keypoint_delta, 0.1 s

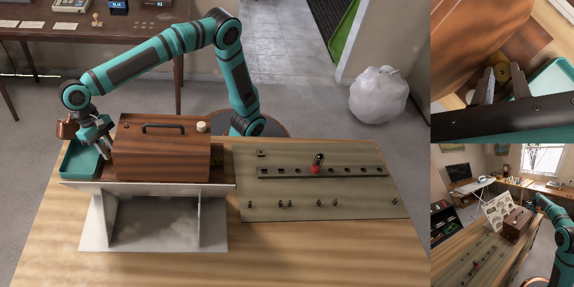R -301 906 806, 39 89 -23, -53 1 -85, 25. Camera 954, 4 72 69, 100 -5 0

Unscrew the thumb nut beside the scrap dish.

R490501460486500570545499570
